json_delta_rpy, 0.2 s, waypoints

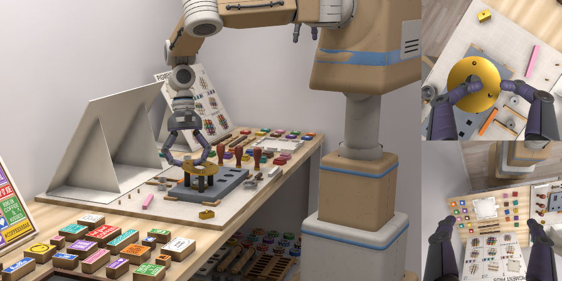R 287 -194 401, 0 0 -100, 0 100 0, 126, tips 0 -74 146, 0 74 147. L 311 444 97, -23 21 -95, 69 72 -1, 27, tips 0 21 131, 0 -22 131. Base. Camera -598 1701 540, 54 -81 -23, -83 -56 1

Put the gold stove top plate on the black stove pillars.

{"right": {"position": {"x": -0.3, "y": -0.2, "z": -0.1}, "rotation": {"roll": 0.1, "pitch": -0.1, "yaw": 0.0}}, "left": {"position": {"x": 0.0, "y": 0.0, "z": -4.0}, "rotation": {"roll": -0.1, "pitch": 0.1, "yaw": 0.0}, "grip": 0.09, "thumb": {"thumb_x": 0.0, "thumb_y": -15.9, "thumb_z": -9.4}, "index": {"index_x": 0.0, "index_y": 24.0, "index_z": -15.6}}, "base": {"forward": 0.0, "left": -0.2, "turn_left": 0.0}}
